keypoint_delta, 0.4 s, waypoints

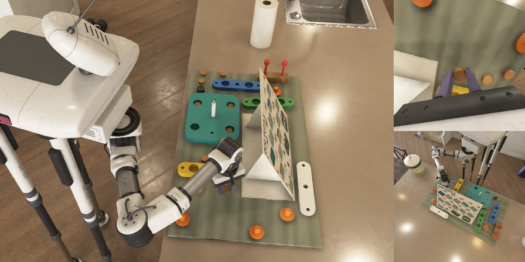R 111 1157 727, 0 100 0, -91 0 -41, 29. Base. Camera 1226, 1 76 65, 100 -1 0

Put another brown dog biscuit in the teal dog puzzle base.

R475479572496500497503500504
